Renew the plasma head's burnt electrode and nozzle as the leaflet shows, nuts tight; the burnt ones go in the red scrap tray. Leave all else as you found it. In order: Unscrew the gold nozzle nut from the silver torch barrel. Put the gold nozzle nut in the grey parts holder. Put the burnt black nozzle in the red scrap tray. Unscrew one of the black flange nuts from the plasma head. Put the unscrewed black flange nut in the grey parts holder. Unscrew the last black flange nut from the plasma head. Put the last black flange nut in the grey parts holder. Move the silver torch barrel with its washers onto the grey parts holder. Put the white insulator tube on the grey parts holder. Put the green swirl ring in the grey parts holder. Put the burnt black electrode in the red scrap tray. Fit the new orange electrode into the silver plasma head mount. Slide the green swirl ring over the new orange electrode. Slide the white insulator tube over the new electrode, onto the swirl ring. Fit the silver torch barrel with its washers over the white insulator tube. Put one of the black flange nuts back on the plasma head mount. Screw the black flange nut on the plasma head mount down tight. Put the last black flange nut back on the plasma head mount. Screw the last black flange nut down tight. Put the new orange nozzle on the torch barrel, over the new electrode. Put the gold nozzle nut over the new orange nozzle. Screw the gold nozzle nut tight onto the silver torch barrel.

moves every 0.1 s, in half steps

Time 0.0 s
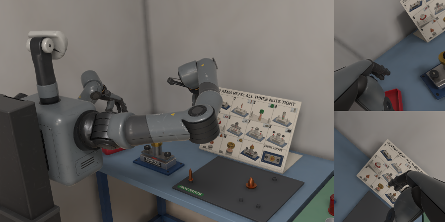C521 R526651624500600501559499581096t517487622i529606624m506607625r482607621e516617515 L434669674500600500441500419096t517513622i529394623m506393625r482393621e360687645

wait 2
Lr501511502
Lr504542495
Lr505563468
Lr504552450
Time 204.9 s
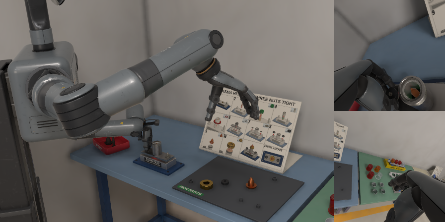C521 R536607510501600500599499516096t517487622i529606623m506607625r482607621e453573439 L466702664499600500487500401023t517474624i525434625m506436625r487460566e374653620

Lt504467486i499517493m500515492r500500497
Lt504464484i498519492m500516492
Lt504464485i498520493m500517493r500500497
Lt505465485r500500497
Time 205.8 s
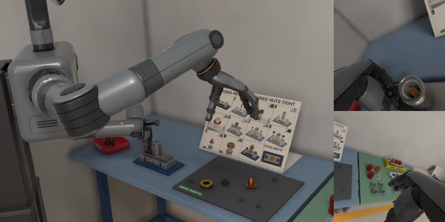C521 R536607509501600500599499516096t517487622i529606623m506607625r482607621e453573439 L466702664499600500487500401019t516472623i525435625m506437624r487459558e374653620

L500498502
hold
Lr500499499
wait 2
L498498502500518498500
L498498502500538498500e459478535
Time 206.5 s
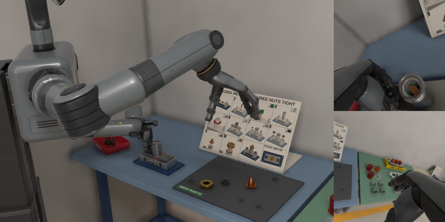C521 R536607509501600501599499516096t517487622i529606623m506607625r482607621e453573439 L466702664500600500478500402019t517472623i525435625m506437624r487458557e372652621

L498498502500564500500
L500498504500586500500
L500498502500596500500e437428597
L498498502500594500500
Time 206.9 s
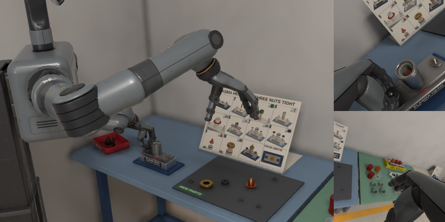C521 R536607509501600501599499516096t517487622i529606623m506607625r482607621e453573439 L466702665499600501425500434019t519472623i525435625m506438624r487458557e360641637

L498498502500576500500
L500498502498552498500
L500498500498526498500t501465484m500515493r500499499
hold
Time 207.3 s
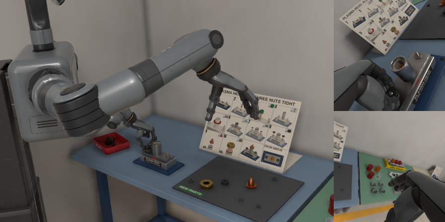C521 R536607510501600500599499516096t517487622i529606623m506607625r482607621e453573439 L466701665500600500408500461019t521471623i525435625m506438624r486458556e356629651

L500498500500502500500
Lt499465484m500514493
Lt499473490i499516495m500511495
Lt499490498i500505499m500504499
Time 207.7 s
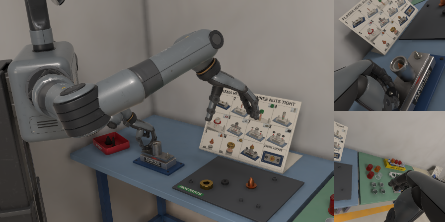C521 R536607509501600500599499516096t517487622i529606623m506607625r482607621e453573439 L466701665500600500408500461020t520472623i525434625m506438624r486457556e356629652

Lt501500500i500499500m500499500
Lt500501500i500499500
Lt500501500i500498500m500498500
Lt500501500i500498500m500498500
Lt499504500i500495500m500493500r500501502
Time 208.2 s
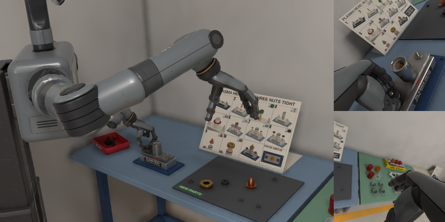C521 R536607510501600500599499516096t517487622i529606623m506607625r482607621e453573439 L466701665500600500408500462026t521475624i526431625m506435624r486457556e356629652

Lt497510499i501491499m500487499r500501505
Li501494500m500489500r500501505
Lt497505500m500494500r500501505
Lr500501505
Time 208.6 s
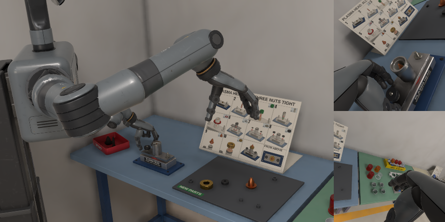C521 R536607510501600500599499516096t517487622i529606623m506607625r482607621e453573439 L466701665500600500408500462044t518484623i526424625m506423624r487459562e356629652

Lr500501505
L498500500500494500500
L500500500500462500500t500499500e504542450
L500500500500426500500
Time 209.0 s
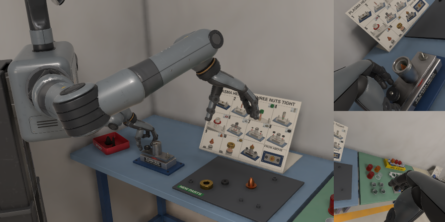C521 R536607510501600500599499516096t517487622i529606623m506607625r482607621e453573439 L466701665500600500417500444043t517483624i526424625m506423624r487460566e356633647

L502500498502410500500e536584392
L502500496502408502500
L502500498502408502500
L502500500502414500500e573552429
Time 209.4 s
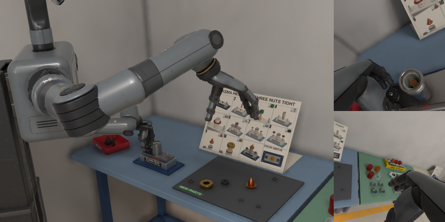C521 R536607509501600500599499516096t517487622i529606623m506607625r482607621e453573439 L466702664500600500471500404043t517483624i526424625m506423624r487460566e367649625

L500500500502446500500
hold
hold
L500500500500500500500
